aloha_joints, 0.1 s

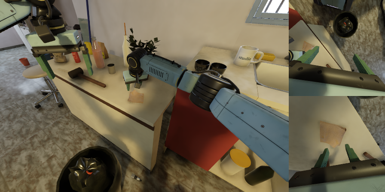R joints 76 9 -69 56 58 -78 32, 646 -64 836, 35 9 -93, -19 98 3, 52. L joints 99 28 -75 82 -84 110 -124, 492 152 1032, 0 0 -100, 0 100 0, 110. Torso joints 179. Camera 104 -17 1221, 75 -15 -64, -20 -98 0
[1.736, 0.492, -1.308, 1.432, -1.467, 1.927, -2.163, 1.00, 1.318, 0.160, -1.205, 0.969, 1.007, -1.356, 0.567, 0.48, 0.179]

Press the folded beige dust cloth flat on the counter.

[1.736, 0.492, -1.308, 1.433, -1.468, 1.927, -2.163, 1.00, 1.315, 0.192, -1.224, 0.993, 1.062, -1.292, 0.429, 0.48, 0.179]
